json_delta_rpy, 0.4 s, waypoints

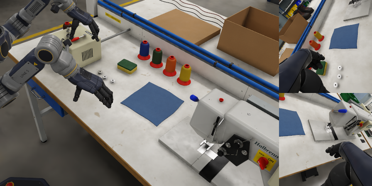R 474 54 1095, 0 0 -100, 100 0 0, 96, tips 15 -12 123, 21 106 124, 4 106 125, -13 107 122, -28 104 102. L 388 431 1115, 0 0 -100, -100 0 0, 91, tips 15 12 123, 19 -106 124, 4 -83 122, -13 -89 122, -28 -97 106. Camera 607 -636 1745, 3 75 -66, 100 1 6

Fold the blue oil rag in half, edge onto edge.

{"right": {"position": {"x": 0.0, "y": 0.5, "z": -0.5}}, "left": {"position": {"x": 0.1, "y": 0.5, "z": 0.0}, "rotation": {"roll": 0.0, "pitch": -0.1, "yaw": 0.0}, "grip": 0.75, "index": {"index_x": -3.4, "index_y": -0.1, "index_z": 0.1}, "middle": {"middle_x": 2.0, "middle_y": 40.0, "middle_z": -43.0}, "ring": {"ring_x": 3.0, "ring_y": 50.0, "ring_z": -52.0}, "little": {"little_x": 5.9, "little_y": 59.3, "little_z": -43.7}}}
